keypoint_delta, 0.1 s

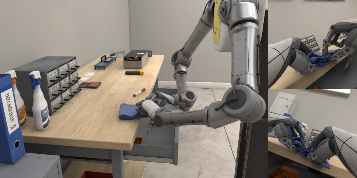R 58 513 1210, -78 55 -30, -59 -80 10, 6, tips 16 37 135, 26 58 136, 7 60 136, -11 44 67. L 27 514 1160, -41 66 63, 55 73 -40, 12, tips 16 -36 134, 25 -65 135, 7 -64 136, -11 -44 67. Camera 688, -1 32 95, 100 3 0

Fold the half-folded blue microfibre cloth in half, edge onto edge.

R500500503496495501503504500t501505499i499497499m500497499r500500502 L500500500493491505507509495t500496499i500502500m500503499r500500500
